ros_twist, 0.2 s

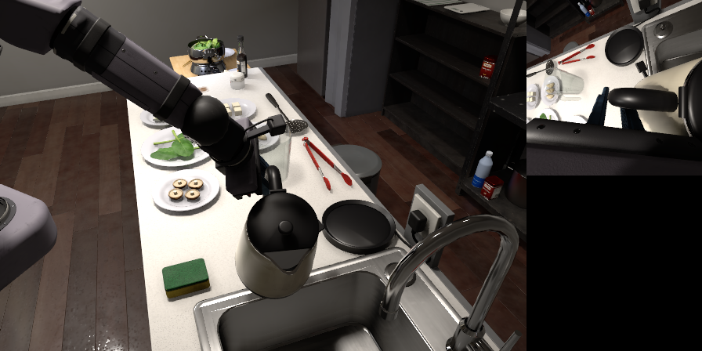R 406 -403 223, 58 -9 -81, -75 -45 -49, 23. Camera -159 -691 714, 71 39 -59, 46 -89 -3

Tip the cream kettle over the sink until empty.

twist: {linear: {x: 0.076, y: -0.186, z: 0.029}, angular: {x: 0.26, y: -0.41, z: -0.73}}
gripper: {position: 0.000}
